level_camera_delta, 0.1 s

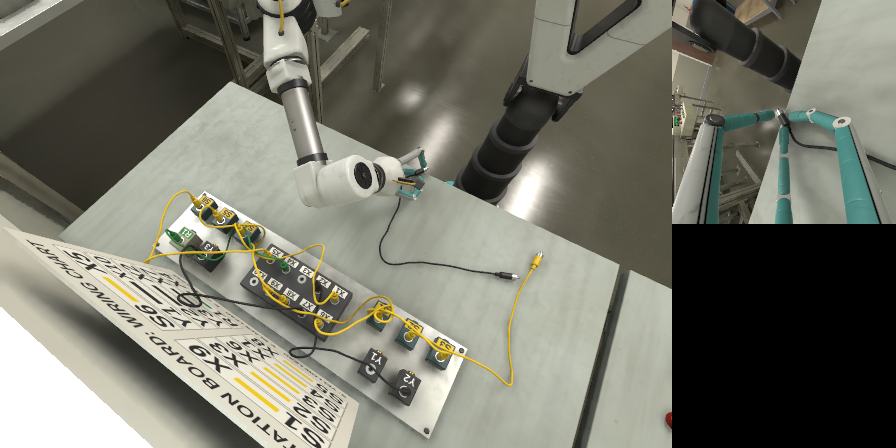R 187 660 477, 60 62 50, -48 79 -39, 22, tips 0 -22 199, 14 7 200, -13 7 199. Base. Camera 688, -2 89 46, 100 2 0

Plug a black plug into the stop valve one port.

R497499502500508500499t500500500i501500500m500500500 B500500500
